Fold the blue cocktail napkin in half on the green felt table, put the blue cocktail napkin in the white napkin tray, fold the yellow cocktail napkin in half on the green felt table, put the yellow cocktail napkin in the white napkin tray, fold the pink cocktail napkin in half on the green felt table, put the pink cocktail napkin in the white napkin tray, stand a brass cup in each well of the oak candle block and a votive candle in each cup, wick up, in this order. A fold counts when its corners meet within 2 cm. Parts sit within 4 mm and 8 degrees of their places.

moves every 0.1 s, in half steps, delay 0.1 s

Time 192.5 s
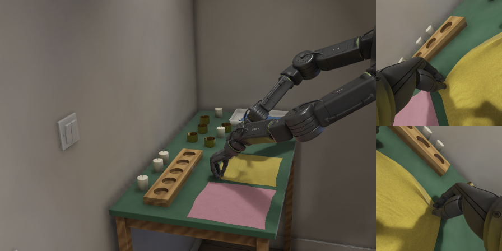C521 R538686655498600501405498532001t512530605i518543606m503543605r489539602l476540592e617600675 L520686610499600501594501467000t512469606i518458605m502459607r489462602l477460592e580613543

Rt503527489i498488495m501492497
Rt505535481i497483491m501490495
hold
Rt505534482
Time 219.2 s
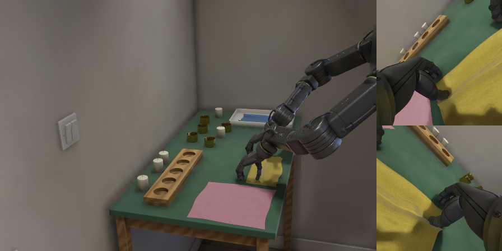C521 R562687647500600500405500532043t513511604i518567605m503567605r490567602l476569592e634612688 L548687602500600500595500467042t512488604i518433605m504433605r489432602l477431592e586618523

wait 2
R504502499t500504500i500495500m500495500r500495500l500496500 L504502499t500496500i500505500m500505500r500505500l500503500
R509502498t500505500 L509502498
R510502496i500495500m500495500r500495500 L510500496t500495500i500505500m500505500r500505500
R511502498t500504500i500495500m500495500r500495500l500496500 L510500496t500496500i500505500m500505500r500505500l500503500
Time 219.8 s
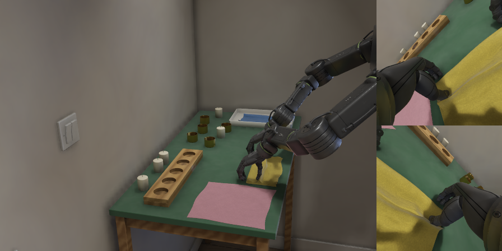C521 R563687646500600500405500532036t513514604i518563605m503563605r490563602l476566592e634612688 L549687601500600500595500467036t512486604i518437605m504437605r490436602l477433592e586618523

R511502498t500504500i500495500m500495500r500495500 L510502496t500496500i500504500m500505500r500505500
R511502498t500504500i500495500m500495500r500495500l501496500 L510502496t500496500i500504500m500505500r500505500l500503500
R511502498i500495500m500495500r500495500l501496500 L513502496t500496500i500504500m500505500r500505500l500503500
R511502498t500503500i500495500m500495500r500495500l500496500 L513502496t500496500i500504500m500505500r500505500
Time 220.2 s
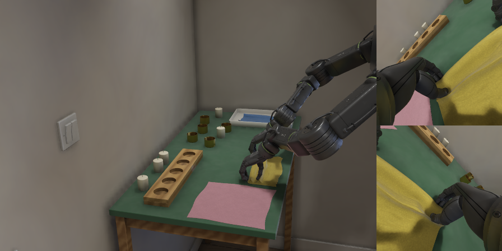C521 R564687646500600500405500532025t513519604i518557605m503557605r490557602l477562592e635612689 L550687601500600500595500468026t512481604i518442605m504442605r490442602l477436592e586618522

R511502498t500502501i500495500m500495500r500495500l500496500 L513502496t500496500i500505500m500505500r500505500l500503500
R513504496t500503501i500494500m500495500r500495500l500496500 L513502496t500497500i500505500m500505500r500506500l500503500
R513504496t500503501i500494500m500494500r500495500l500495500 L513502496t500496500i500506500m500505500r500506500l500504500
R513502496t500504500i500494499m500494499r500495500l500494500 L513502496i500506500m500506500r500506500l500504500
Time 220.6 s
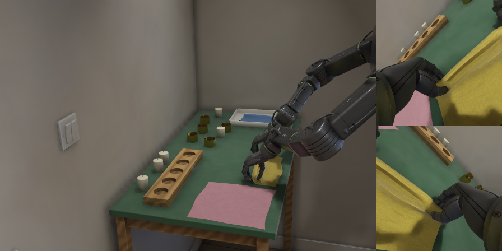C521 R565686645500600500405500532015t513524604i518552606m503552606r490551602l477557592e636613689 L552687600500600501595500467017t513476604i518446606m504448606r490449602l477440592e587618521

R511504498t500504500i500493499m500494499r500495500l500494500 L510500496t500497501i500506500m500506500r500506500l500505500
Rt500504500i500493499m500494499r500495500l500494500 Lt500497500i500507499m500506499r500506500l500506500
Rt500504500i500495500m500495500r500495500l500494500 Lt500496500i500507499m500501499r500506500l500506500
Rt500504500i500494500m500495500r500495500l500494500 L503502500t500495500i500506500m500498500r500506499l500506500
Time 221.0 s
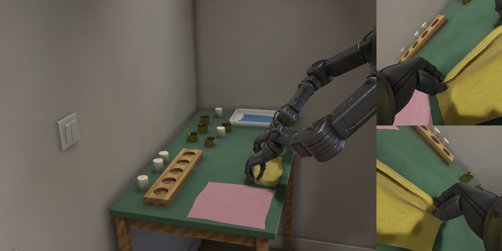C521 R567686645500600500405500532005t513529604i518547606m503546605r490545602l477549592e636613690 L553686600500600500595500467005t513472604i518453605m504454605r489456603l477446592e587618520

R503502500t499505500i500497500m500494500r500495500l500494499 Li500505500r500505499l500506499
Rt499507499i500499499m500494499r500495500l500494499 Lt500495500i500507499l500506499
Rt499508499m500494499 Lt500493500i500507498l500506500
Rt499506499i500496499m500497499l501497500 Lt500495499i499503499l500506500
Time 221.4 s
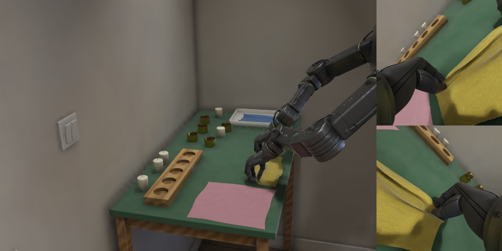C521 R567686645500600500405500532002t513530605i518546606m503543606r489540603l476542591e636613690 L553686600500600500595500467003t513470605i518457606m504452605r489461602l476454591e587618520

Rt501516494i499489497m501495497 L501502499t501484494i498509496m500504498l501505500
Rt502528487i498481493m502491495 Lt503472487i497517493m500509497
R503504500t503535481i497478490m502488494 Lt505465481i497521489m500510496
Rt503535481 Ll500501500
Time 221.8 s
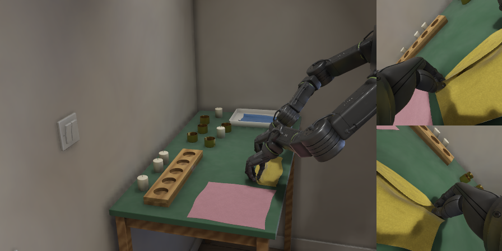C521 R567686645500600500405500532000t514531605i518543606m505542606r489538603l477540592e636613690 L553686600500600500595500467000t512468605i518457606m504455604r489462602l477459592e587618520

hold
hold
Rt503536481i497480490
hold
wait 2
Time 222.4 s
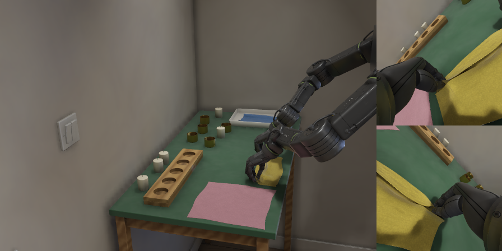C521 R567686645500600500405500532000t514531605i518543606m502541606r489538603l477540592e636613690 L553686600500600501595500468000t512466605i519457606m503455605r489462602l477460592e587618520

hold
R503502500 L500500500
R501496501 L499492501
R499486501 L494482503499500501500
R493470504 L487466504
R487456507 L481454506
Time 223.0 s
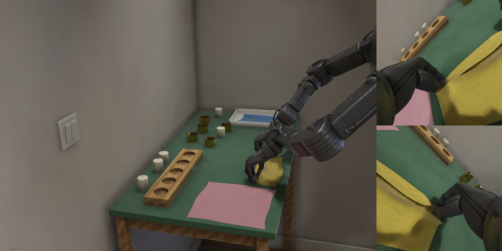C521 R566685645500600500405500532000t514531605i518543606m502541607r489538603l477540592e636613690 L552685600500600500595500468000t511465604i519457606m503455605r489462602l477460592e587618520

R483450508500500497500 L477448508499500499500
R481448509 L474448507499500496500
R480450508500500494500 L474450507497500494500
R480456508499500493500 L474456507497500494500
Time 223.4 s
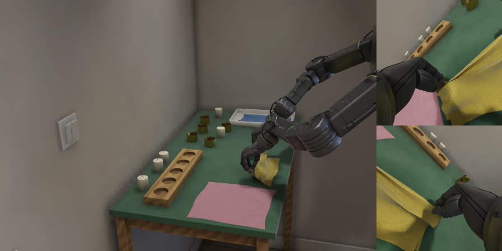C521 R563677647501600500405501532000t514531605i518543606m502541607r489538603l477540592e635609691 L548677601501600499595499468000t511465604i519457606m503455605r489462602l477460592e584615521

R481464506497500494500 L479462506497500494500
R487472507497500494500 L483472505
R493482504 L491482502499500496500
hold
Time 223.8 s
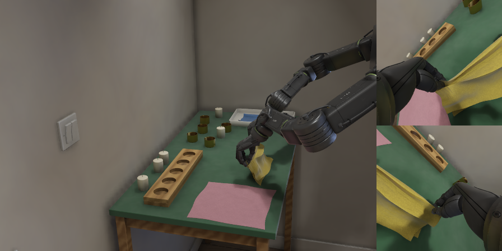C521 R560672648505600499405505532000t514531605i518543606m502541607r489538603l477540592e633606692 L545671602504600498595496468000t511465604i519457606m503455605r489462602l477460592e582612522

hold
hold
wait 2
R499504501 L496504501
R491510502501500501500e492498494 L491512502500500503500
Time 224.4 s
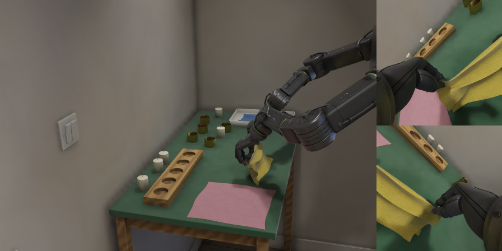C521 R560671648505600499406505532000t514531605i518543606m502541607r489538603l477540592e633605692 L544671603505600498594495468000t511465604i519457606m503455605r489462602l477460592e582611522

R484520506 L483520505
R477526508501500504500 L477528505501500504500e498506518
R474530510 L474532507503500506500
R473532509501500507500 L474534507
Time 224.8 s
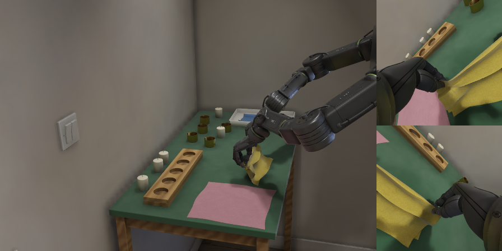C521 R558674649504600499405504532000t514531605i518543606m502541607r489538603l477540592e632605691 L542674603504600498595496468000t511465604i519457606m503455605r489462602l477460592e582612524

R474534510 L474536507503500506500
R476536509501500507500 L474536507503500506500
R478534509503500506500 L477534508504500507500
R480532508504500507500 L480532508
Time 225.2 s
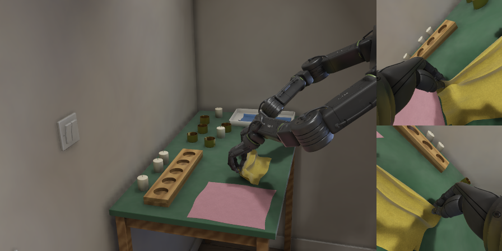C521 R553680650502600499405502532000t514531605i518543606m502541607r489538603l477540592e630608687 L537680605501600499595499468000t511465604i519457606m503455605r489462602l477460592e582614528

R486526505 L484526504501500507500
R488520505503500506500 L489520502
L494512503501500504500
hold
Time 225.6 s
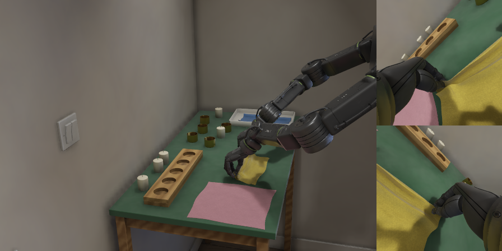C521 R549685651499600501405498532000t514531605i518543606m502541607r489538603l477540592e629611684 L534684606498600500595502468000t511465604i519457606m503455605r489462602l477460592e583616531

hold
hold
R499498501t503535481r500500499 L500500500t506469483i496520490
R494498503t502524488i499489495m502496496r499506500l498506501 L497500500t504480490i498511495m501502498r499494501l498494501
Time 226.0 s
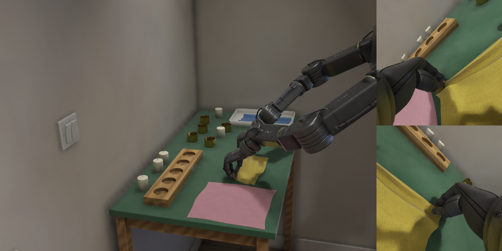C521 R549685652498600501405497532000t514531605i518543606m502541607r489538603l477540592e629611684 L533685606497600501595503468000t511465604i519457606m503455605r489462602l477460592e583617531

R493496504t499502497i500506500m501510500r499515501l497517502 L494498503t502502498i499494499m500490500r499486501l498486502
R493496504497500500500t498485499i499517500m500522500r499523501l499522501 L494498503499500499500t502518500i499484500m500488500r499477501l500476500
R493496504t498481500i499518500m501517499r501519500 L493494504t502523501i499481500m500484500r500483500l501482499
R493496504i499516499m501511498r501511499l502509499 L494494503i498483499r502492499
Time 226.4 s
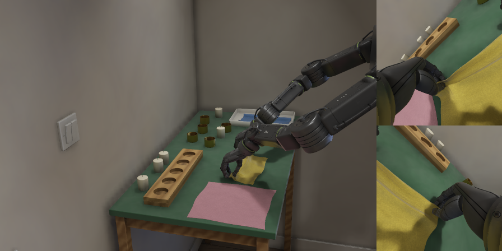C521 R547685652498600501405498532015t513526604i518553606m503556607r488556603l475558593e629611684 L532685607498600501595502468014t512473604i519448605m503445605r488444603l475442593e583617532

R496496501t500492500i500507499m501505499r501505499l502506499 Lt500508500i499492499m500494500r501494499l501495499
Rt500498500l501504499 Li499497500
L500498500
hold
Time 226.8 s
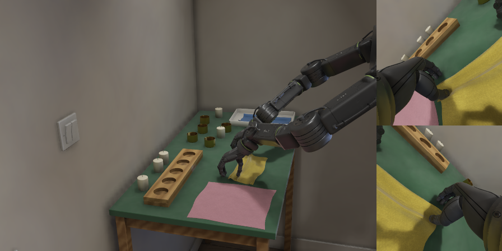C521 R546685653498600500405498532037t513514604i518564605m504563605r489564602l477565592e629611683 L531685607498600500595502468037t513486604i517436605m503436605r489436602l477435592e582616533

hold
hold
R503490500501500499500 L503490500
R503480500500500497500 L504480499499500499500
R506468500e493478510 L506466497500500497500
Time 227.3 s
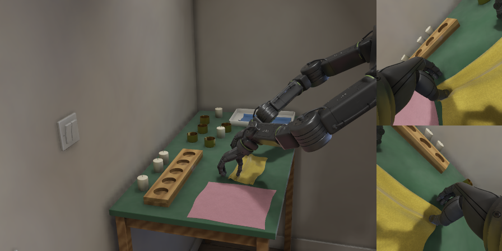C521 R546684653498600500405498532037t513514605i518564605m504564605r489564602l477566592e628611683 L531684607498600500595502468037t513486604i517436605m503436605r489436602l477435592e582616533

R510458499500500494500 L509458495499500496500
R519456497499500493500 L516456494499500493500
R524456494499500493500 L523458490496500493500e489478483
R530464491499500493500 L529466487499500493500e491480481
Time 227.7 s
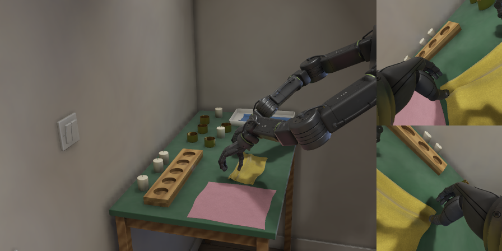C521 R548678652501600500405501532037t513514605i518564605m504564605r489564602l477566592e628607686 L532678606501600500595499468037t513486604i517436605m503436605r489436602l477434592e581614530

R533472491497500494500 L532472487497500494500
R530480491497500494500 L530482489497500494500
R524486494 L524486491
R517492495 L516492494
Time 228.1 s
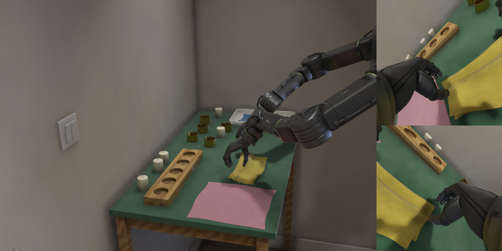C521 R553673651504600499406504532037t513514605i518564605m504564605r489564602l477566592e630605689 L537674604504600498595496468037t513486604i517436605m503436605r489436602l477434592e580611527

hold
hold
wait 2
R504504496 L504504499
R507512493501500501500 L506510500501500501500
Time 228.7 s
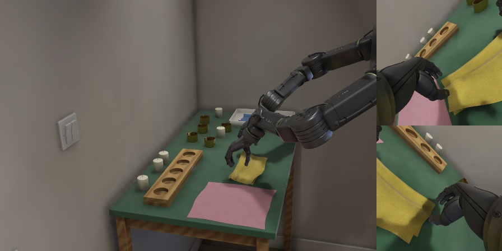C521 R554673651505600499406505532037t513514605i518564605m504564605r489564602l477566592e631604690 L538673604505600498595495468037t513486604i517436605m503436605r489436602l477434592e580610526

R512522489501500504500 L507522499503500503500
R515530486 L510530499501500504500
R515536486501500504500 L511536498503500506500
R512540489501500504500 L509538498
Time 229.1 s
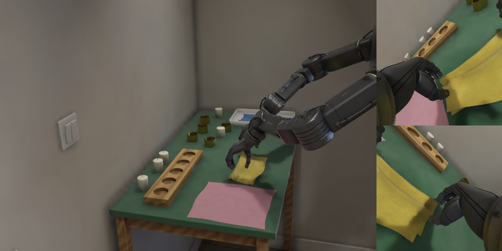C521 R556676649503600499406504533037t513514605i518564605m504564605r489564602l477566592e631606689 L539676604503600499595496468037t513486604i517436605m503436605r489436602l477434592e581612526

R509538492501500504500 L506538497501500504500
R507536493 L504536499
R504530496500500503500 L504530499
R504522499 L504524499501500501500
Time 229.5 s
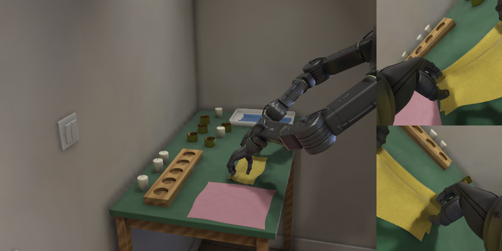C521 R557682648502600500405502532037t513514605i518564605m504564605r489564602l477566592e632610687 L540682604501600500595499468037t513486604i517436605m503436605r489436602l477434592e583615526

R501512499
hold
hold
R503500500
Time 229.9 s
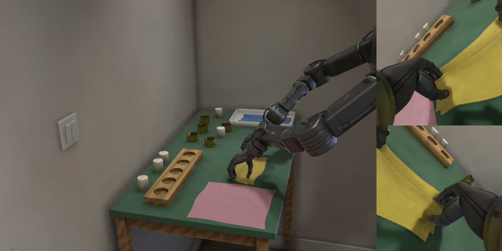C521 R557686648501600499405501533037t513514605i518564605m504564605r489564602l477566592e632612686 L540685603501600500595499468037t513486604i517436605m503436605r489436602l477434592e584617527

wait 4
R501500499 L501500499
R501504499 L501504499
R501506499
R503506500 L503506500
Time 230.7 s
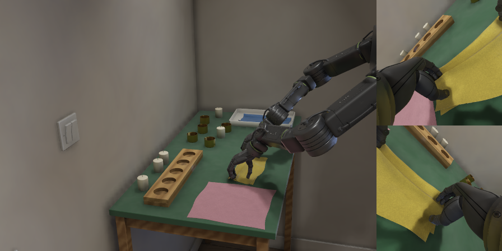C521 R557686648501600500405501533037t513514605i518564605m504564605r489564602l477566592e632612686 L540686603501600500595499468037t513486604i517436605m503436605r489436602l477434592e584617527

R503506500 L503506500
R503508500t500501500 L503506500
L503506500
R503506500i499500501 Lm500500501
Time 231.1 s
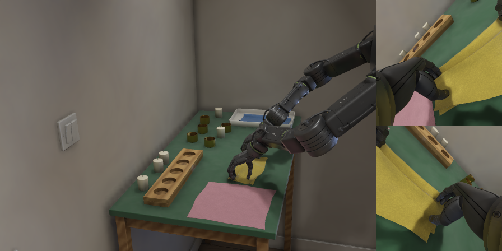C521 R557686648500600500405500532036t513514605i518563605m504563605r489564602l477566592e632613686 L540686603500600500595500468037t513486604i517436605m503436605r489436602l477434592e584618527

hold
Rm499501501 Li501501500m501500501
R503506500 Lt500499501
Ri500501500
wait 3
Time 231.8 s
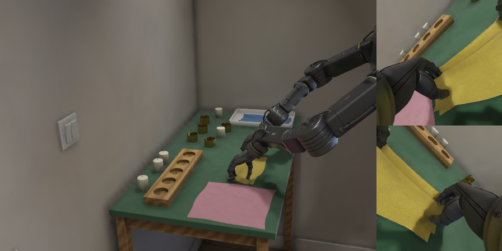C521 R557686647500600500405500532036t512515605i517564606m503564605r489564602l477566592e632613686 L540686604500600500595500468036t512485605i518437605m504436605r489436602l477434592e584618527

R500506503t500495500i501506500m500507501r500505500l500505500 L500506500t500505500i500495500m500494501r500495500l500495500
R497504506t500494499i501507499m500508500 L500504500t500512499i500489500m500487500r500490500l501491500
R494504508t501494499i501508499m501508500 L499502501t500518499i499486500m500481500r500487500l501489499
R491504511t501495500i500507500m501508500 L497502503t501518499i499489500m500480500
R490502509500500500500i500505500 Lt501510499i500493500m500484500l500496499
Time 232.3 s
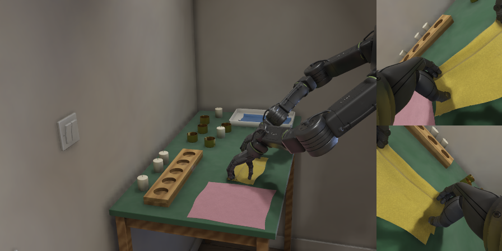C521 R557686648500600500405500532045t513510604i518568605m503567605r489569602l477571592e632613686 L540686604500600500595500468055t512495605i518427606m503428605r489426602l477425592e584618528

R490502509 L497504503t500501500i500498500m500489499l499498499
R491504511m499505501 L496502501t500496501m500496500r500501500l499500500
R490504512 L497502503t500488501i500505500m500505500r500504500l500502501
R490504512t499502500i500501500m499503501r500499500l500499500 L497502503t500480501i500509501m500509501
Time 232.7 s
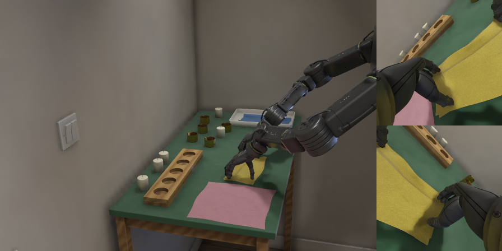C521 R555686649500600500405500532050t513507604i518570605m504570604r489569602l477571592e632612686 L540687604500600500595500468072t513503604i517421606m503416605r489422602l477423591e584618528

R490502512t500507500i500497501m500500501r500496500l500496500 L497502503t501476499i500512500m500510500
R493504510t500512499i500494500m500498500 Lt501483499m500509500r500503500l500502500
R495504507t500514499i500493500m500497500r500496500l500497500 L499504501t500492499i500506499m500508500r500506500l500506500
Rt500509499m500497500r500496500l500496500 Lt500496499i500507499m500510500r500511500l500511500
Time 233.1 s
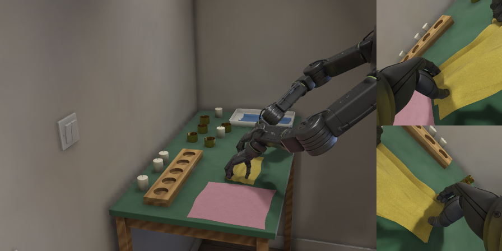C521 R553686651500600500405500532043t513513604i518567605m504569605r489566602l477567592e631612685 L539686605501600500595500468041t513482605i517432606m503425605r489426602l477425592e584618529

Rt500503500i499496500m500497500r500495500l500495500 Lt499500499m500509500r500511500l500510500
Rm500497500r500495500l500495500 Lt500501500r500509500l500508500
Rt500499500 Lm500505500r500506500l500505500
Rt499498500r500497500l500497500 Lt500502500
